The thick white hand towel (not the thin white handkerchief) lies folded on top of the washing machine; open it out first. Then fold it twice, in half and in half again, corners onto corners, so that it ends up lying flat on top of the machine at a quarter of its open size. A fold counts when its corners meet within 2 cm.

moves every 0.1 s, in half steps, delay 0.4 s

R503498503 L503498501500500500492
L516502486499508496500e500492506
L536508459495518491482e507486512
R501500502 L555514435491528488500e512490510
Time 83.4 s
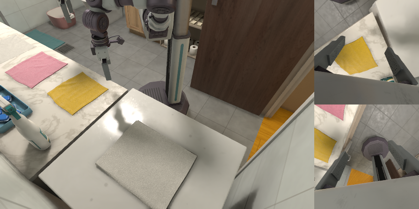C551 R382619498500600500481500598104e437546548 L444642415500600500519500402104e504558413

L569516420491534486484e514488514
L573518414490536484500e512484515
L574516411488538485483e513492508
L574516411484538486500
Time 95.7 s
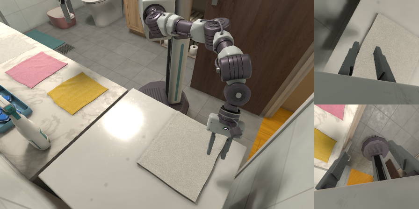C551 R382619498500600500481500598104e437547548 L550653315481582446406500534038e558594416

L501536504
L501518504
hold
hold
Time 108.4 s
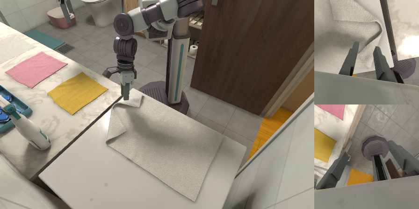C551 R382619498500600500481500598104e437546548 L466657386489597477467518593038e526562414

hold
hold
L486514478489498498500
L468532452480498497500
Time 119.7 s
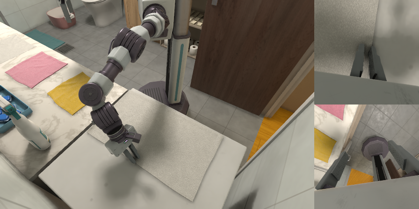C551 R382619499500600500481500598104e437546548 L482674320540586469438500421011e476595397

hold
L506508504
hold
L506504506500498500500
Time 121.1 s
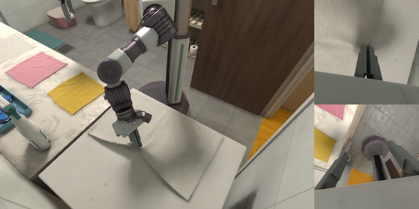C551 R382619499500600500481500598104e437546548 L485661327527584452444474422004e502579399

L548494579483498517500
L549502582490498512500
L550508580495498508500
L546512575498498505500
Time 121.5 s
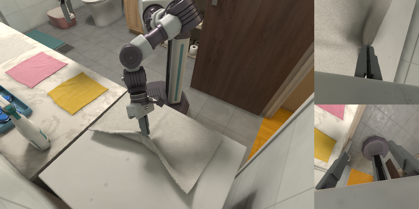C551 R383619498500600500481500598104e437546548 L492657338516577438451452427004e523571407

L544518569499498503500
L543524565
L538528559
L534528554500500500500
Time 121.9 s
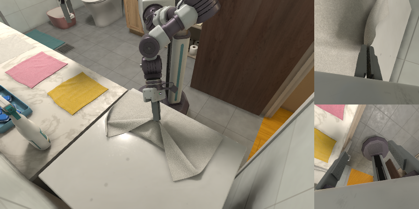C551 R382619498500600500481500598104e437546548 L502658354510573432456442431004e538567417

L521518535
hold
hold
L501498502
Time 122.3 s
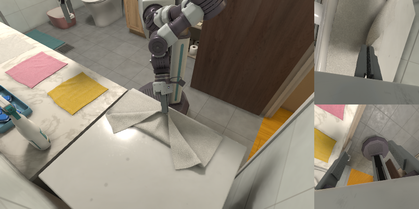C551 R382619498500600500481500598104e437547548 L511664368510573432457441431004e544566422

hold
hold
hold
L509510514505504502500
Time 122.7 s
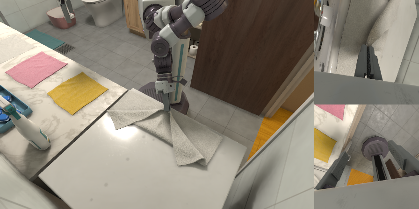C551 R382619498500600500481500598104e437547548 L512665371510573432457441431004e546567422

L516522526512506504500
L520526533515508505500
L518524532513508506500
L510514522508504504500
hold
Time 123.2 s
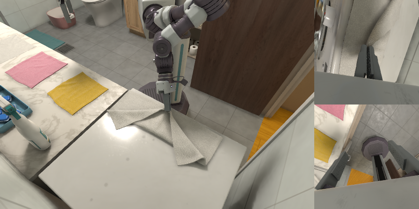C551 R382619498500600500481500598104e437546548 L513667372508575434456443430004e548568423

hold
hold
L503498501
hold
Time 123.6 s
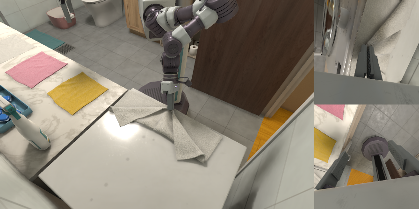C551 R383619499500600500481500598104e437547548 L516671377503579439455447428004e559573429

L503496503500500500506
L501494504
L500486506503502501516
L502476512508502499500
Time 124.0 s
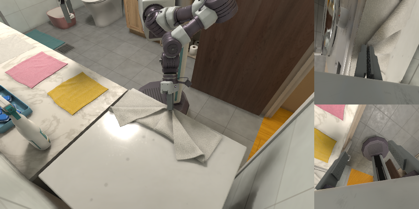C551 R382619498500600500481500598104e437547548 L516671377503580440455447428004e559572429

L498462511518502496512
L483450506529502492500e470458506
L457452492533502490500e457482469
L428468477526498490500e429502428
